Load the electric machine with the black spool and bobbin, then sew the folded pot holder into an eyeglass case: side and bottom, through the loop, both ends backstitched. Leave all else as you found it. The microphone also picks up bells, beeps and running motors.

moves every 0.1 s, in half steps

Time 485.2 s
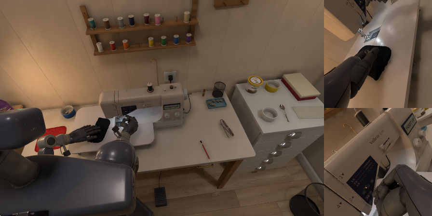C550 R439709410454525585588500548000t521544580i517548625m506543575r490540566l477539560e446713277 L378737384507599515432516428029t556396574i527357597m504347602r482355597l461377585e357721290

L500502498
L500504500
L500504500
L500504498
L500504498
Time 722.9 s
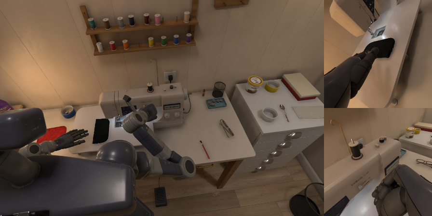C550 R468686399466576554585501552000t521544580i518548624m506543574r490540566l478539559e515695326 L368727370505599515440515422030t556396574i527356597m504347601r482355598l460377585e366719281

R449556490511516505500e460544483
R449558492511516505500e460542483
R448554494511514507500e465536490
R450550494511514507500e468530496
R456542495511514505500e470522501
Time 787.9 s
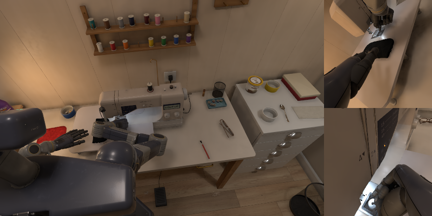C550 R426729414474579556595512528000t521544580i517550625m506544575r490540566l478538560e486698358 L368727370505599515440515422030t556396574i527356597m504347601r482355598l460377585e366719281

R490504499
R488504499i500497499
R488504499i500496499
R488504499
Ri501493498
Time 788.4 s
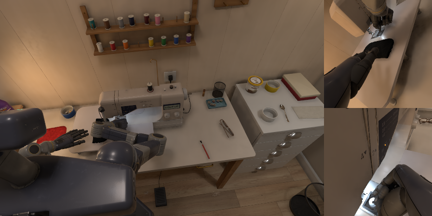C550 R425729414474579556595512528000t521544580i516552626m506544575r490540566l478538560e485698358 L368727369505599515440515422030t556396574i527356597m504347601r482355598l460377585e366719281

R492504499
R492502499i501492497
Ri501491497
hold
Ri501492497
Ri502489496
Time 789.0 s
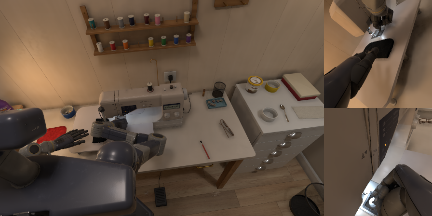C550 R425729414474579555595512528000t521544580i516552626m506544575r490540566l478538560e485698358 L368727370505599515440515422030t556396574i527356597m504347601r482355598l460377585e366719281

hold
R498500500500500500500i502487496
R494500499
R490500499500498502500
R488500497
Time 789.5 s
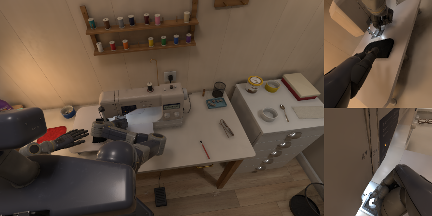C550 R426729414475579555596511527000t521544580i517550625m506544575r490540566l478538560e485698358 L368727370505599515440515422030t556396574i527356597m504347601r482355598l460377585e366719281

hold
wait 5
R488498497i502489496
hold
hold
Ri502488495
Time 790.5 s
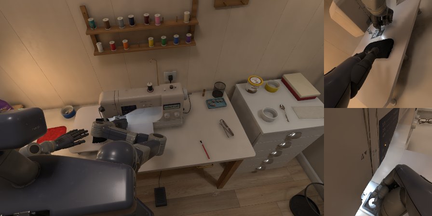C550 R426729414475579555595512527000t521544580i517550625m506544575r490540566l478538560e485698358 L368727370505599515440515422030t556396574i527356597m504347601r482355598l460377585e366719281

Ri502487495
Ri502488495
hold
Ri503486494
Ri503486495
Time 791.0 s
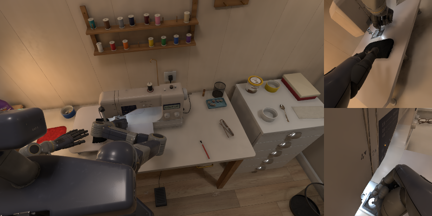C550 R425729413474579555595512528000t521544580i520543623m506544575r490540566l478538560e485698358 L368727370505599515440515422030t556396574i527356597m504347601r482355598l460377585e366719281

R488498499i501485494
Ri498501501
Ri498503501
Ri498503501
Ri499505502
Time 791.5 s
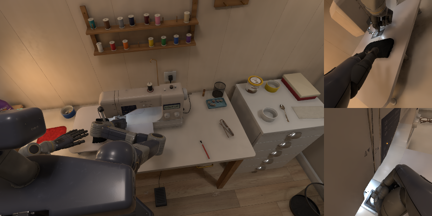C550 R424729414473579555595512528000t521544580i518544623m506544575r490540566l478538560e484698358 L368727370505599515440515422030t556396574i527356597m504347601r482355598l460377585e366719281

R502500498
Ri500502501
Ri500501500
R500498498
hold
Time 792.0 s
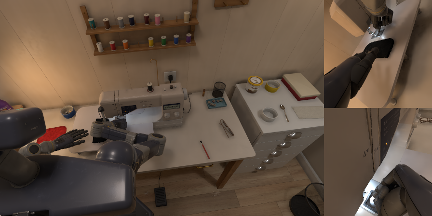C550 R424729413473579555595512528000t521544580i517548624m506544575r490540566l478538560e484698358 L368727370505599515440515422030t556396574i527356597m504347601r482355598l460377585e366719281

hold
R500500500
R502500504
R501500506
R501502506
Ri499503501
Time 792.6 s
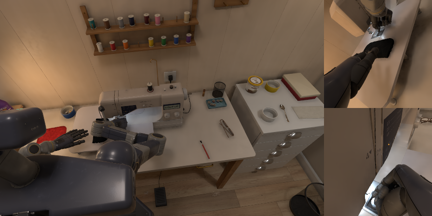C550 R425730415473579555595512528000t521544580i518547624m506544575r490540566l478538560e484698358 L368727370505599515440515422030t556396574i527356597m504347601r482355598l460377585e366719281

Ri499503501
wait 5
R502500500
Ri500502501
R500500498
Ri500501500
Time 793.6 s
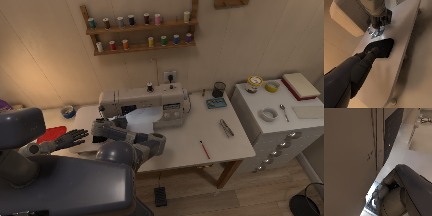C550 R425729415473579555595512528000t521544580i517548624m506544575r490540566l478538560e485698358 L368727370505599515440515422030t556396574i527356597m504347601r482355598l460377585e366719281

R500500498i500499499
hold
R500502498i499503501
R500508498i499505502
R500512498i500501501
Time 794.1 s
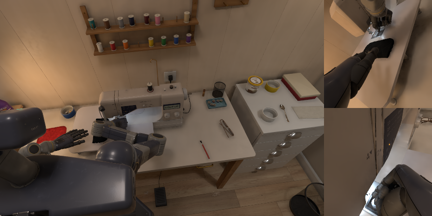C550 R425730415473579556595512528000t521544580i518546623m506544575r490540566l478538560e485698358 L368727369505599515440515422030t556396574i527356597m504347601r482355598l460377585e366719281

R498514498i499504502
R498514498i499503501
R496514498
R496514498i499504501
Ri499504501
R496516498i499505502
